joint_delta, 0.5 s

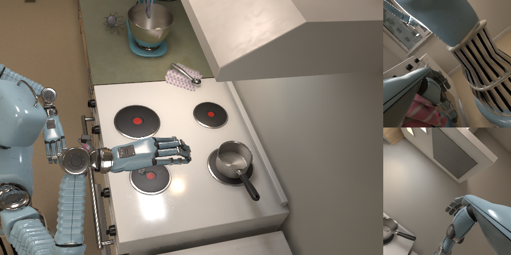R joints 98 90 -21 120 -112 87 -129, 518 -231 1301, 53 0 -85, 85 0 53, 108, tips 16 23 126, 25 155 127, 7 155 127, -11 156 122, -28 156 103. L joints -52 76 25 126 129 -58 -103, 199 270 741, 1 -6 -100, -5 100 -6, 70, tips 16 -46 128, 25 -132 127, 7 -132 127, -11 -133 122, -28 -136 106. Torso joints 261. Camera 283 -840 2183, 29 60 -74, 95 -26 16

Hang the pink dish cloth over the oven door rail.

R501500500499500501499500 L498406644483492329557499t500500500i500500500m500500500r500500500l500501500
